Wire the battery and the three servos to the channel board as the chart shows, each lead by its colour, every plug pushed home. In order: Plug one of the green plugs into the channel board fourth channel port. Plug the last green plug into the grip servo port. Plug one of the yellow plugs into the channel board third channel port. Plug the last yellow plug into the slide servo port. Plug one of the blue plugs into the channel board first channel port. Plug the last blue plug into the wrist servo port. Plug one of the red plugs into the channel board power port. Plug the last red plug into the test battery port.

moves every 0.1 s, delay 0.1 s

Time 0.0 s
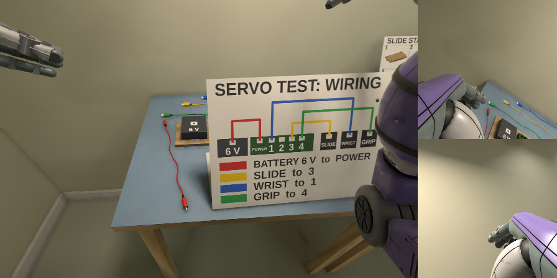C542 R563504349467536588578457546096t515488623i521606624m504606625r487607622e573571282 L450521312574554539559475423096t515512623i521394624m504394625r487393622e378535244 E502542

hold
R500497500e495498501 L500497500
R500490499e487493503 L500490499e501494502
R500481499501500500500e481486503 L500482499501500500500e502488503
R500474499e480478503 L500475499e503483506
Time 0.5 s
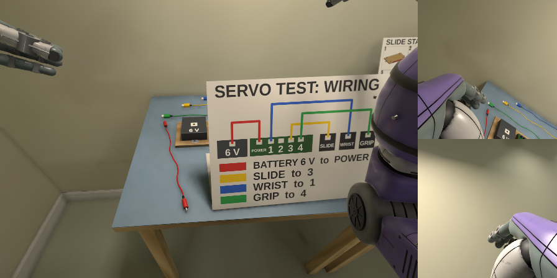C542 R563503350467535588577457546096t515488623i521606624m504606625r487607622e571572283 L450520312574554539559476423096t515512623i521394624m504394625r487393622e378536245 E502542

R500470499e481473504 L500470499e504480508
R500473499e484475502 L500473500e503480505
R500478499e488478498 L500478500e502481500
R500478499e488478496 L500478500e502480499
